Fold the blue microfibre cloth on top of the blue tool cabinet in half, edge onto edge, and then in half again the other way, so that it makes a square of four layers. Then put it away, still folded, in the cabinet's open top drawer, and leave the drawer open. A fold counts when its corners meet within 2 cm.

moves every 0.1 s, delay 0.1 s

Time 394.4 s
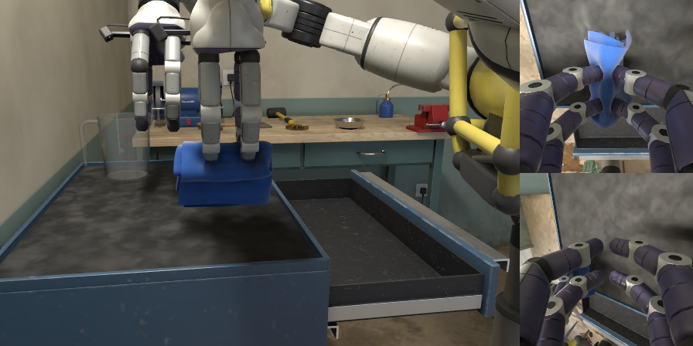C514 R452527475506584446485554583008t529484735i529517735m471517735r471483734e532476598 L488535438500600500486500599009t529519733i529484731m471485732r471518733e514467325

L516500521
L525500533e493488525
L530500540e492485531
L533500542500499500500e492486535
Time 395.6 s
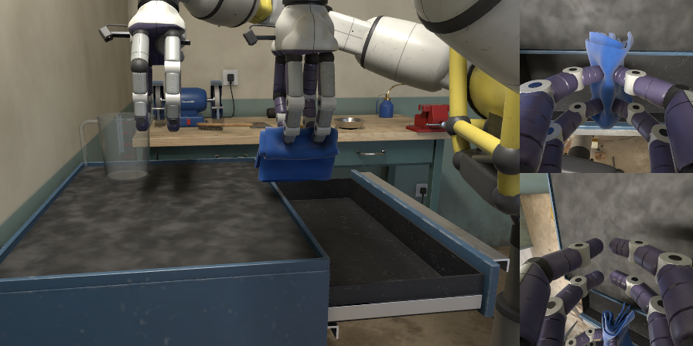C514 R452527475506584446485554583008t529484735i529517735m471517735r471483734e532475598 L524535485499600499484501599009t529519733i529484732m471485732r471518733e507452373

L530519541e498501542
L528528537e497506540
L526534533
L522542520
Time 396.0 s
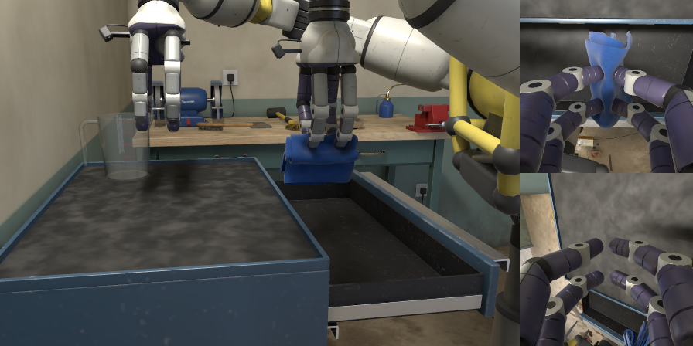C514 R452526475506584446485554583008t529484735i529517735m471517735r471483734e532475598 L537545502500600498484502599009t529519733i529484732m471485732r471518733e507453392

L518546508
L512547497
L508542492
L507535484502499499500
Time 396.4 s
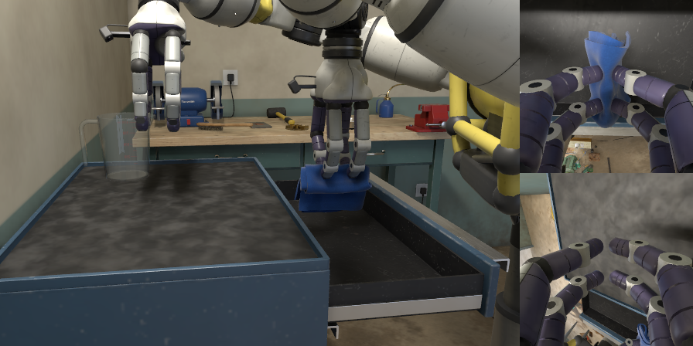C514 R452527475506584446485554583008t529484735i529517735m471517735r471483734e532475598 L544564505500600499484501599009t529519733i529484732m471485732r471518733e504460397

L507525477e495507481
L506516470
L505510468
L504509467
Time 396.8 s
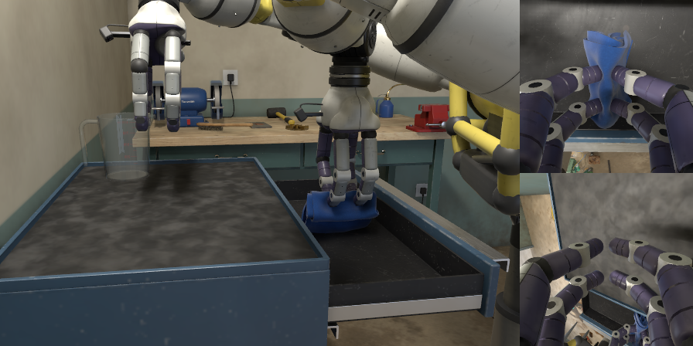C514 R452526475506584446485554583008t529484735i529517735m471517735r471483734e533475598 L547574495500600500483500599009t529519733i529484732m471485732r471518733e502462387

L504509468
L505510468
L505510470
L505510472
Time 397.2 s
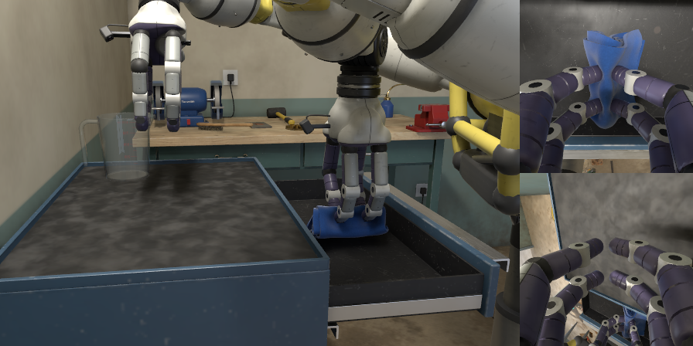C514 R452527475506584446485554583008t529484735i529517735m471517735r471483734e533475598 L548578481500600502483498599009t529519733i529484731m471485732r471518733e501464375

L504510475e501501483
L503509479
L503509482
L502510489
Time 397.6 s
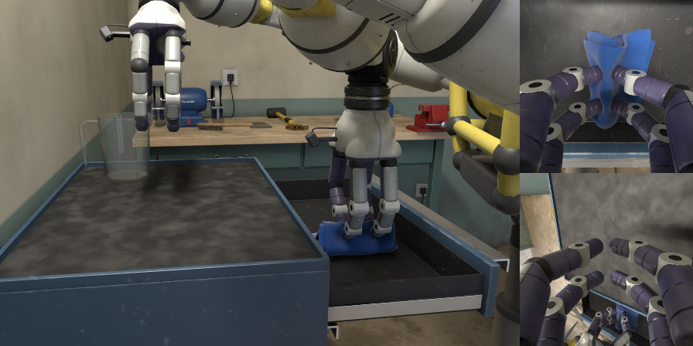C514 R452527475506584446485554583008t529484735i529517735m471517735r471483734e533475598 L550582471500600501483499599009t529519733i529484731m471485732r471518733e501466367

L501511495
L499506500
hold
L500500500
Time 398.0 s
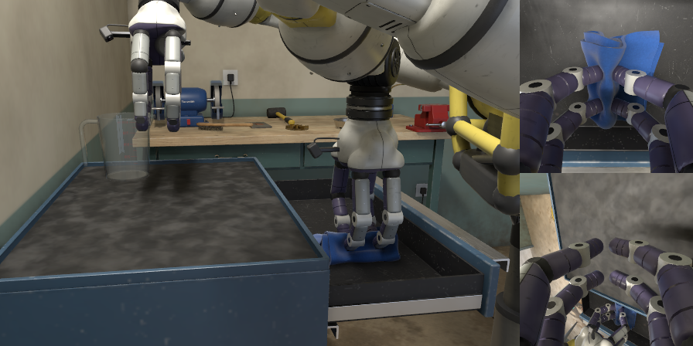C514 R452527475506584446485554583008t529484735i529517735m471517735r471483734e533475598 L550585469500600500483500599009t529519733i529484732m471485732r471518733e501467367

hold
Li500534483
Lt500486492i500520490m500521490r500477489
Lt500508499i500493500m500493500r500505499
Lt500524501i500474503m500473503r500524502
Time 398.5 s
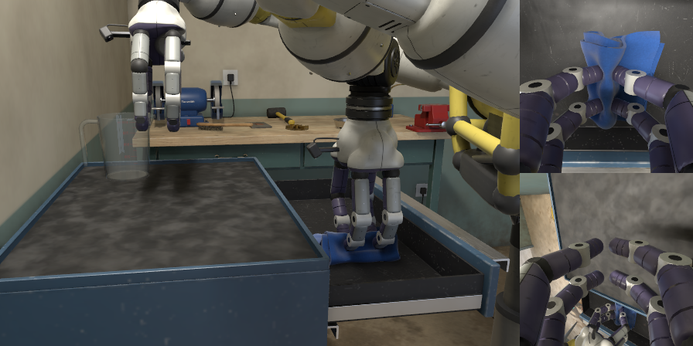C514 R452527475506584446485554583008t529484735i529517735m471517735r471483734e532475598 L550585469500600500483500599011t529520733i529484731m471484732r471519733e501467367

Lt501525502i500470504m500470503r500527502
Lt501520502i500475503m500473502r500524502
Lt500506500i500490500m500490500r500509500
Lt500499500i500499500m500498500
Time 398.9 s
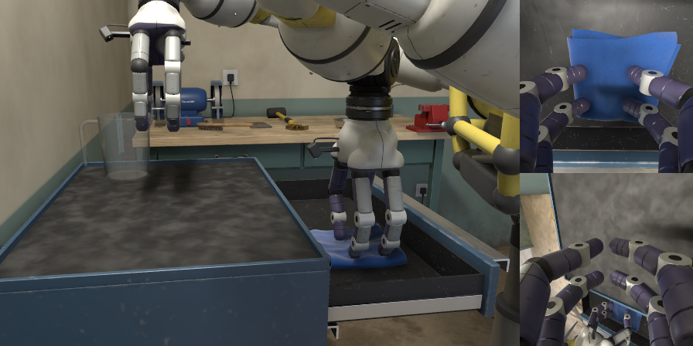C514 R452527475506584446485554583008t529484735i529517735m471517735r471483734e532475598 L550585469500600500483500599067t530547735i529454735m471454735r471546735e501467367

L500498500t500498500i500503500r500498500
L500490500t500494499i500510498m500509498r500491498
L500480500t500492498i500513497m500513497r500487497
L499473501t500498499i500505499m500506499r500495499
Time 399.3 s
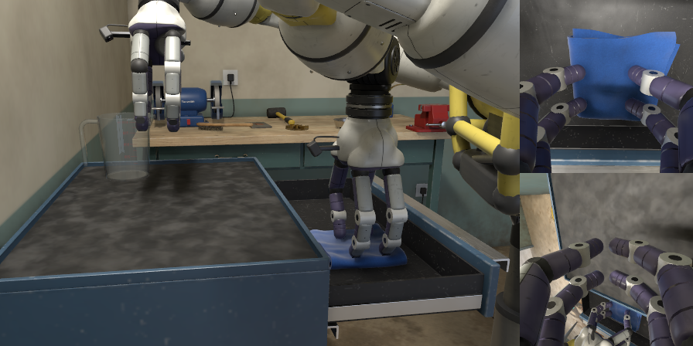C514 R452527475506584446485554583008t529484735i529517735m471517735r471483734e532475598 L550582469500600500483500599057t530542734i529460734m471458733r471541733e502465366

L499470502t500509500i500490501m500491501r500509501e508483495
L497467503t500515501i500481502m500482502r500519502
L495465505t500513501i500483501m500484501
L490464508m500491501
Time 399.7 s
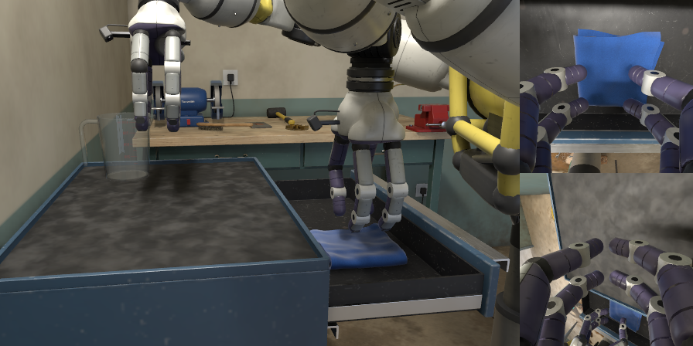C514 R452527475506584446485554583008t529484735i529517735m471517735r471483734e532475598 L550569470500600501483499599075t530551734i529451734m471451734r471549734e505458363

L484462511t500505500i500494500m500494500r500506500
L475463515t500508500i500492500m500491500r500509500
L469467518499500500500e504490505
L464474518i500495500e503493508
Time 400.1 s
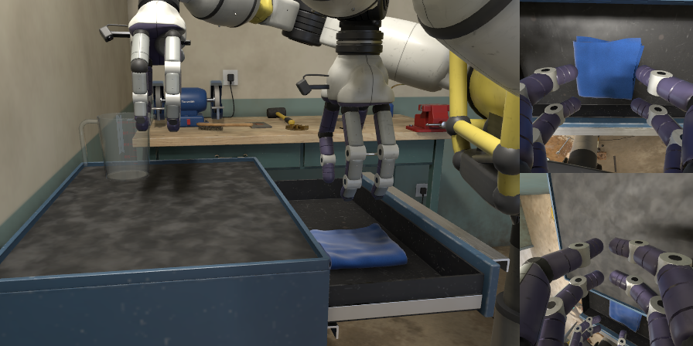C514 R452526475506584446485554583008t529484735i529517735m471517735r471483734e533475598 L542553475501600501483499599094t530560734i529441734m471440734r471559734e507454363

L464481517
L465488516
L466492515
L472496512
